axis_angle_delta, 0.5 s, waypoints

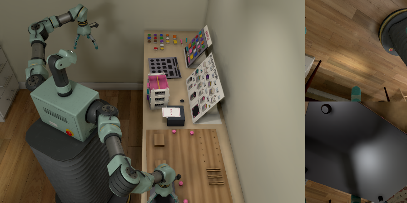R -21 -563 41, 0 0 -100, -86 -51 0, 142, tips 0 -84 146, 74 42 145, -73 42 145. L 561 328 309, 0 0 -100, 0 -100 0, 142, tips 0 82 147, 71 -41 147, -71 -41 147. Base. Camera -562 -766 1391, 60 31 -74, 48 -88 2

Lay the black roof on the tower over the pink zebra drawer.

right position: 0.0 0.0 0.2; gripper: 13.3; thumb: 0.0 0.6 0.2; index: -1.6 -0.9 0.6; middle: 1.5 -0.8 0.6
left position: 0.0 0.0 0.0
base: 0.0 0.0 0.0
